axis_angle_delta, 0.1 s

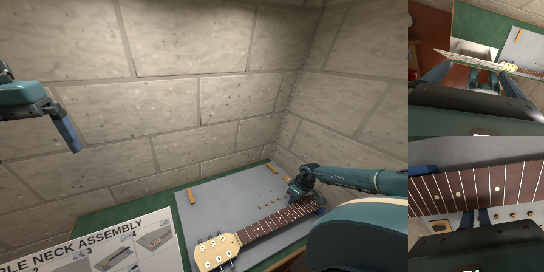R 314 -581 28, 0 1 -100, -8 100 1, 12. L 414 184 488, 0 0 -100, 0 -100 0, 110. Base. Head -22 32. Camera 112 -34 650, 79 -32 -53, -37 -93 0

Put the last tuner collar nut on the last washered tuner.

right position: 0.0 0.3 1.9; rotation: -0.01 0.00 1.00 1.5; gripper: 0.8
left position: 0.0 0.0 0.0
base: 0.0 0.0 0.0
